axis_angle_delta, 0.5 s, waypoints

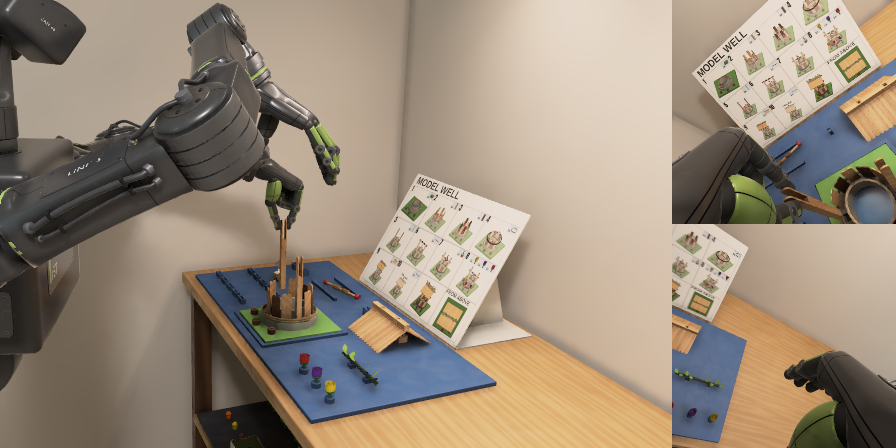R 427 9 392, 0 0 -100, 100 0 0, 96, tips 15 -12 123, 21 106 124, 4 106 125, -13 107 122, -28 104 102. L 454 390 213, 0 1 -100, -94 -33 0, 0, tips 16 -35 124, 17 -55 126, 6 -45 63, -10 -43 56, -22 -42 51. Base. Camera 330 -1023 601, 16 95 -26, 99 -15 4

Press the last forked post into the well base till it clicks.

right position: 0.0 0.0 0.0; thumb: 0.0 0.0 0.0
left position: 0.0 0.0 -2.3; rotation: -0.39 -0.70 0.60 0.1; thumb: 0.2 -1.3 -0.4; index: 0.2 1.1 -0.4; middle: 0.0 0.0 0.0; ring: 0.0 0.0 0.0; little: 0.0 0.0 0.0
base: 0.0 0.0 0.0
